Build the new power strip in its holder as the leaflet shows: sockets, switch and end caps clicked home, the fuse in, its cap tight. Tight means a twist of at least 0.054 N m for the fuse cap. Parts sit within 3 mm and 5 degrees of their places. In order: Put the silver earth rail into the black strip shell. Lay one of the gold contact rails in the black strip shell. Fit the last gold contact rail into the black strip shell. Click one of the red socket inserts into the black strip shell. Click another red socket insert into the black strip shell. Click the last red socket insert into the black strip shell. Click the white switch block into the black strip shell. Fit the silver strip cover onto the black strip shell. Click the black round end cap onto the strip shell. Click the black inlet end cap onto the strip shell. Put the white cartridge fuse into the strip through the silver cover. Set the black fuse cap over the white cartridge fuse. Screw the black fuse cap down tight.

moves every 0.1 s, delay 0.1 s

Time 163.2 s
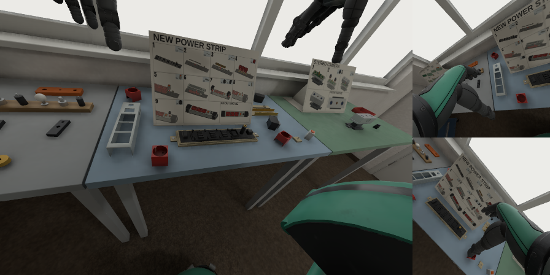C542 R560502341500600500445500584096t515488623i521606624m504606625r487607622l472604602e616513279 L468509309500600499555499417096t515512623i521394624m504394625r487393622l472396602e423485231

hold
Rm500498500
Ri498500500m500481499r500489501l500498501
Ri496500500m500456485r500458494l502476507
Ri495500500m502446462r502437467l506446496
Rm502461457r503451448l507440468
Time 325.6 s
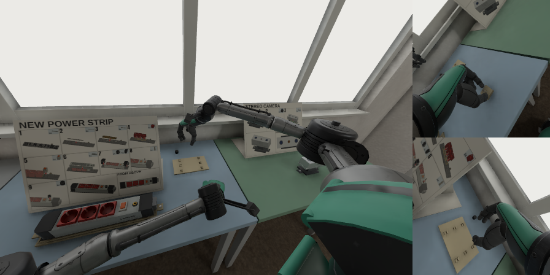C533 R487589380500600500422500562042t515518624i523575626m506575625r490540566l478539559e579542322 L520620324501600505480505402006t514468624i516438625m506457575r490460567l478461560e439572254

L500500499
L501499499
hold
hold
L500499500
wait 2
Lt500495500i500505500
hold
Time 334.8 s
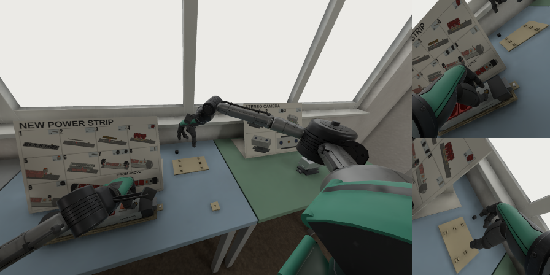C533 R487589380500600500422500562057t515501626i520595627m505550603r490540566l478539559e579542322 L451608315504599511529510405005t515468625i516439626m506457574r490460566l479461559e398569221

Ri497504499m501499490
Rm501499497
hold
hold
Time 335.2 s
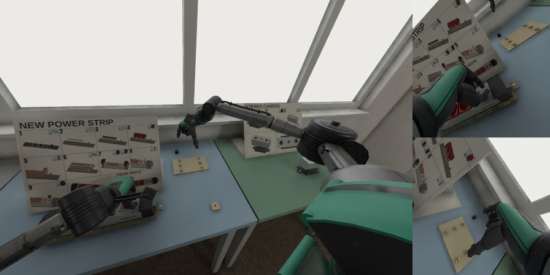C533 R487589380500600500422500562072t515488623i515606624m506544575r490540566l478539559e579542322 L451608315504599511529510405005t515468625i516439626m506457574r490460566l479461560e398569221

R492509510t500505501i500495501 L493486494t500501500i500499500
R483520520t500511502i500489502 L484475487499500500500
R477531525499501500500t500513501i500488501 L471476477498500501500
R477535525500502500500t500512500i500487500 L461486470497500501500
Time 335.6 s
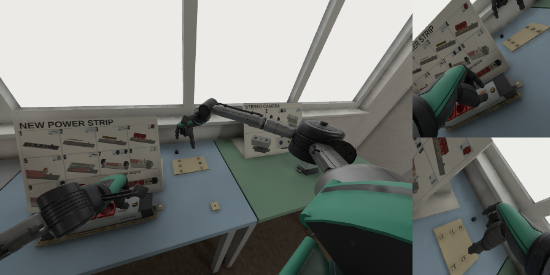C533 R482594385499600499422500562059t515496625i515597625m507543575r490540566l478539559e574544324 L446602311504599511529509405006t515469625i516438626m506457574r490460566l479461560e395567219

R477538524501503501500t500510500i500488500 L456492465496499501500e479481453
R477537522501504501500t500511500i500488500 L455495464496499501500
R480531520501504500500t500512500i500488500e464510504 L455497464496499501500
R483523517501503500500t500510500i500488500 L455499464496500501500
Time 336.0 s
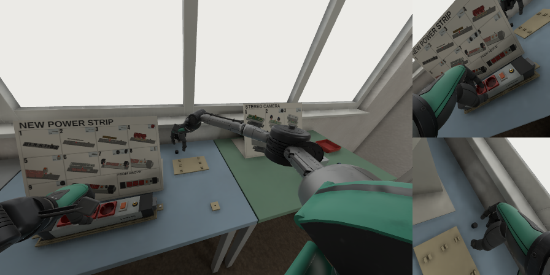C533 R473609394499600498424501565037t515510625i515581625m507543575r490540566l478539559e560550327 L429598297502600506530505405006t515469625i516438626m506457574r490460566l479461560e388560201

R490511511t500509500i500495500 L456501464496500501500
R496505503501501500500t500503500 L457503465496500501500
Rt500503499i500493499m500500499 L463503470497499501500
Rt500501500i500498500 L471503476497499501500
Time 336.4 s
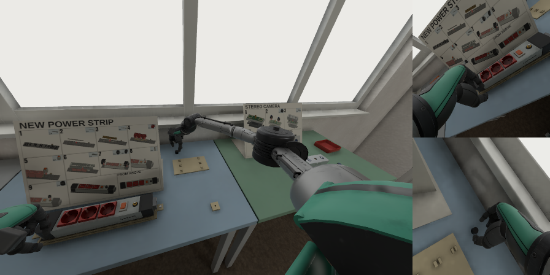C533 R470614398500600499426500567024t515519625i515573625m507543575r490540566l478539559e551552328 L411599283501600502530501405006t515469625i516438626m506457574r490460566l479461560e387552180

Rt500503500i500498500 L483503487
Rt501511498i501491498m500500498r500500498l501500499 L493501495
Rt500501500i500499500m499500500r500500501l501500500
Rt499499500i499503500r500500501
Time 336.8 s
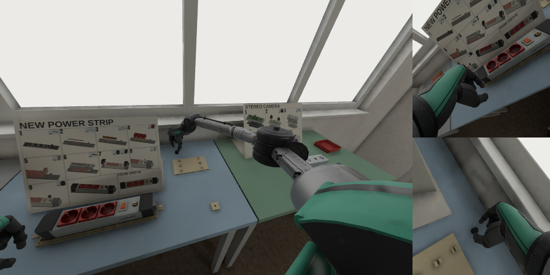C533 R470614398499600499426500567013t516526624i516565624m507543573r490540565l479539559e551552328 L405600278501600500531499405006t515469625i516438626m506457574r490460566l479461560e388548172

Rt499496501i499506501
R501504501
R502512502
R502518501
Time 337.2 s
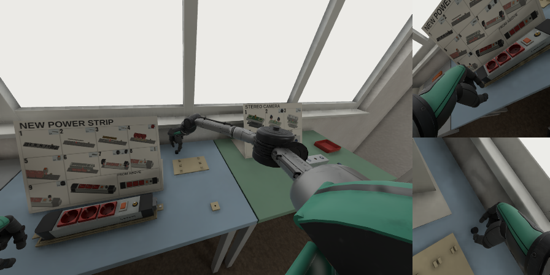C533 R470616398500600499426500567020t515523624i515571625m506543574r490540566l479539559e551553328 L405600278500600500531499405006t515469625i516438626m506457574r490460566l479461560e388548172

R501516501
R500511500
hold
hold
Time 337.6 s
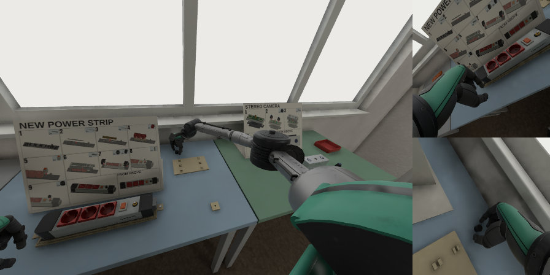C533 R471621399500600499426500567020t515523624i515571625m506543574r490540566l479539559e549555327 L405600278500600499531499405006t515469625i516438626m506457574r490460566l479461560e388548172

L500500500
R500500500500501500500
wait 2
Rt500504500i500498500
Rt500506500i500496500
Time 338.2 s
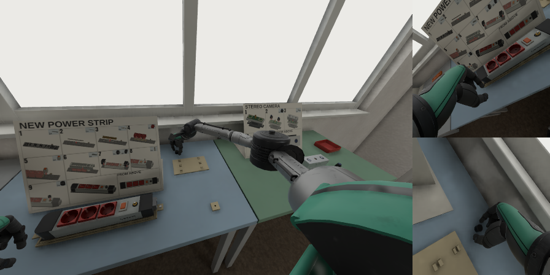C533 R470621399499600499426500568019t515523625i515571625m506543574r490540566l479539559e549555327 L405600278500600499531499405006t515469625i516438626m506457574r490460566l479461560e388548172

Rt500506500i500495500
Rt500505500i500495500
Rt500505500i500495500
Rt500504500i500495500
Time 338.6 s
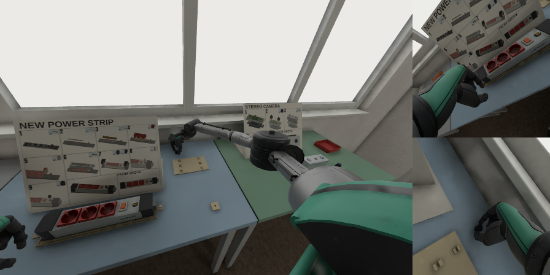C533 R470621399499600499426500568009t515531625i515565625m506543574r490540566l479539559e549555327 L405600278500600499531499405006t515469625i516438626m506457574r490460566l479461560e388548172

Rt500505500i500495500
Rt500502499i500497499
Rt501507498i501493498m500500499r500500498l500500499
Rt501511496i502489496m501500497r500500497l500500497
Rt501512496
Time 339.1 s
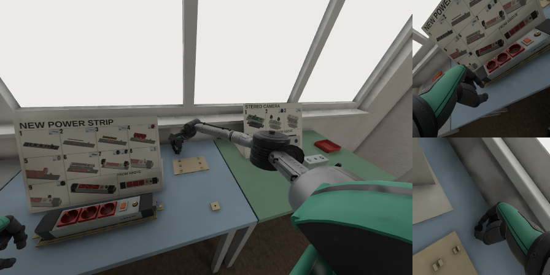C533 R470621399499600499426500568006t515532625i515563625m506543574r490540566l479539559e549555327 L405600278500600499531499405006t515469625i516438626m506457574r490460566l479461560e388548172

Ri501489497m500500497r500500497l501500497
Rm500500497r500500497
Rt501509498i501490498m500500497r500500497l501501498
Rt500505499i501493498m500500497r500500497l500500498
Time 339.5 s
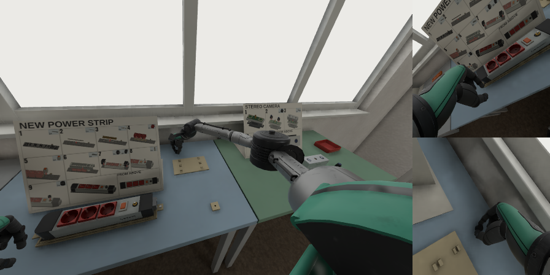C533 R470621399499600499426500568005t515533624i515563625m506543570r490540562l479539555e549555327 L405600278500600499531499405006t515469625i516438626m506457574r490460566l479461560e388548172

Rt500504499i501495498m500500497l500501498
R503494493t500505499m500501498r499501499
R510486482l500501500
R517479470
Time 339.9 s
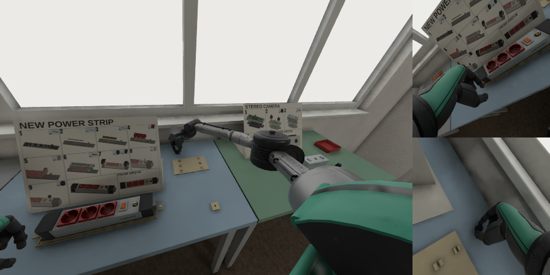C533 R471620398500600499426500568006t515532624i515563625m507544566r490540559l479540553e551555327 L405600278501600499531499405006t515469625i516438626m506457574r490460566l479461560e388548172

R520478460t501507498i501494499r500501500
R520479453t501508498i501493499r500501499e546485492
R518481450t501509497i501491498m500500499r500501498l500500499
R515482449t500510497i501490497m500500498l500501498
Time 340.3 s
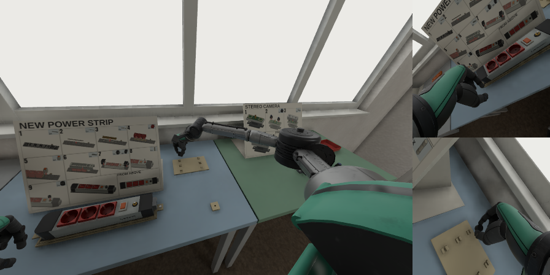C533 R478612384499600501427499568006t515532624i516563626m507544566r490541559l479541553e568550325 L405600278501600500531499405006t515469625i516438626m506457574r490460566l479461560e388548172

R511482449t501511497i502489496r500501498
R506483448499503500500i502488496m500501498
R500484447499508500500r500501499l500500499
R493485447499512499500i501489497
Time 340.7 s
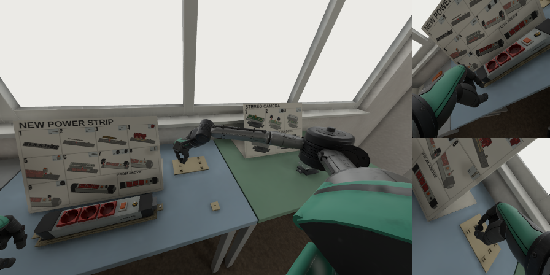C533 R483605363499600501428499569006t515533624i516562625m507545564r490542557l478542552e582546320 L405600278501600499531499405006t515469625i516438626m506457574r490460566l479461560e388548172

R486487448499513499500
R478490450499514499500e475502512
R472493453499514500500e462504516
R467495456500514500500
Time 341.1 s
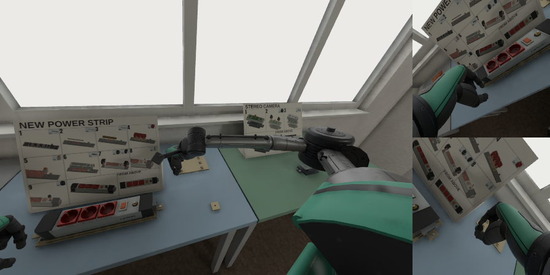C533 R476599340499600501443499582006t515533624i515562625m507545563r490543556l478542551e575547324 L405600278500600499531499405006t515469625i516438626m506457574r490460566l479461560e388548172

R464498458500514499500
R461500462500514499500
R460504465500514499500
R464509470500513500500e440511499
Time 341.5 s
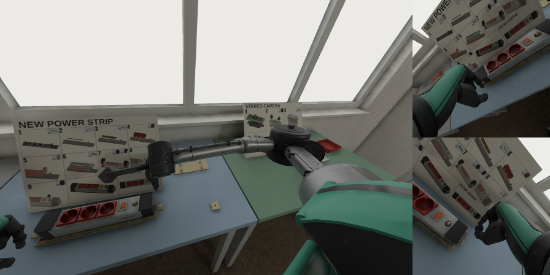C534 R461598324499600501461499592006t515533624i515562625m507545563r490543556l478542551e550552328 L405600278500600499531499405006t515469625i516438626m506457574r490460566l479461560e388548172

R471514477500511500500
R482513486500507500500
R492507494
Rt500508498i501492498
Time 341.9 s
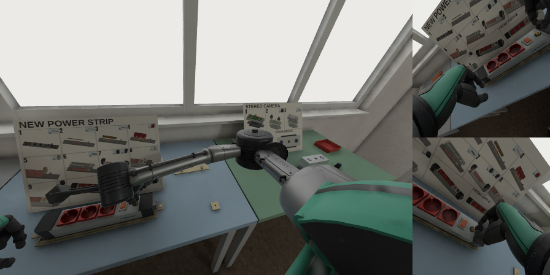C533 R452603316499600501473499596006t515533624i515562625m507545563r490543556l478542551e537555326 L405600278500600499531499405006t515469625i516438626m506457574r490460566l479461560e388548172

Rt500505499i501495499m500499501l501500501
Rm500499502r500499501l501499502
R500500500m500499503r500499502
R499502500r500499502
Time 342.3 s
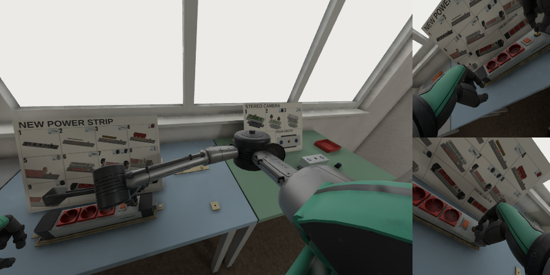C534 R451603316499600501473499596006t515532624i516563626m507544564r490542557l479541552e536556326 L405600278500600499531499405006t515469625i516438626m506457574r490460566l479461560e388548172

R499504500
R499505500
R500505500
R500505500
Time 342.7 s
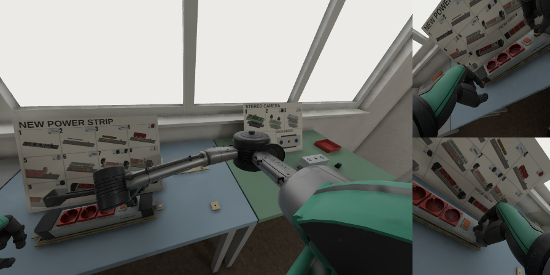C534 R451605316499600501473499596006t515532624i516563626m507544566r490542559l479541553e536556326 L405600278500600499531499405006t515469625i516438626m506457574r490460566l479461560e388548172

R500505500
R500505500
R500504499
R500502500
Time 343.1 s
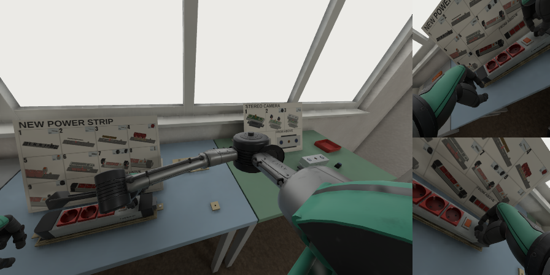C534 R450607316499600501473499596006t515532624i516562626m507544566r490542559l479541553e536557325 L405600278500600499531499405006t515469625i516438626m506457574r490460566l479461560e388548172

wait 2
Rt501504499i501496499m500500501r500500501l500500501
Rt500496500i500504500m500500502r500500502l500500502
Rt498495500i501505500m500500503r500499503
Rt493497500i505503500m500500503l501499502
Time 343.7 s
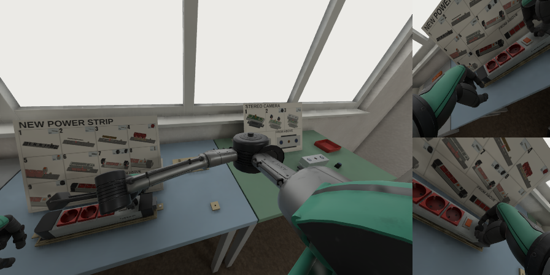C533 R450607316499600501473499596007t515532624i516563626m507544567r490542560l478541554e536557325 L405600278500600500531499405006t515469625i516438626m506457574r490460566l479461560e388548172

Rt489502500i511498500m500500503r500500502
Rt488506500i512494500r500500502l500500502
Rt492508500i508493500m500500502
Rt499508500i501493499l500500501
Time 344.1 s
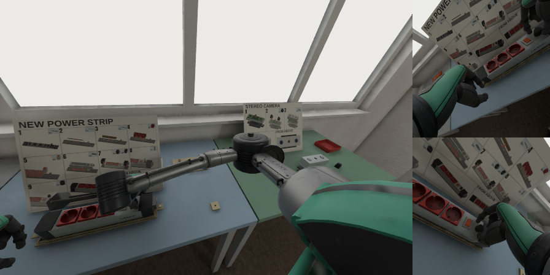C534 R450607316499600501473499596008t504531625i527563626m507544570r490541563l479540556e536558325 L405600278500600499531499405006t515469625i516438626m506457574r490460566l479461560e388548172

Rt506510499i496491498r500500501
Rt509510499i494490498m500500501l501500501
R500500500t510507500i496495499r500500501
Rt509506499
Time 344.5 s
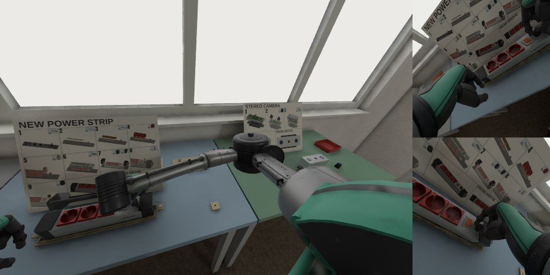C533 R450607316499600501473499596000t503537625i526555625m507544572r490541564l479540557e536558325 L405600278500600500531499405006t515469625i516438626m506457574r490460566l479461560e388548172

Rt509506499i497496498
Rt509507498i496496498
Rt510507497i495496497
Rt511508497i495495497r500500501
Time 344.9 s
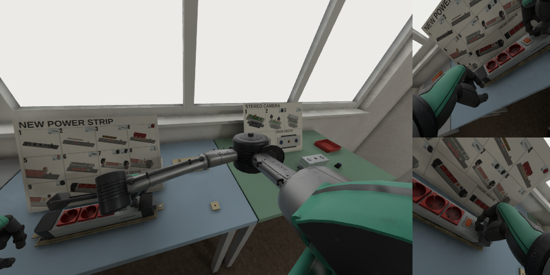C534 R450607316499600501473499596001t506535625i524557625m507544572r490541564l479540558e536558325 L405600278500600500531499405006t515469625i516438626m506457574r490460566l479461560e388548172

Rt510509497i495494498m500500501
Rt508510497i496493498
Rt507511497
Rt502499500i498502500
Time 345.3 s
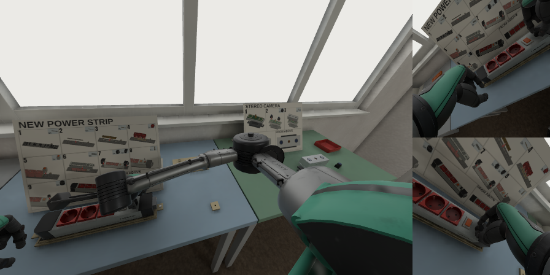C534 R450608316499600501473499596005t514533625i516561626m507544573r490541565l479540558e536558325 L405600278500600499531499405006t515469625i516438626m506457574r490460566l479461560e388548172

Rt501496500i499505500
Rt500496500i499505500
Rt496497500i503503500
Rt490501500i509500500
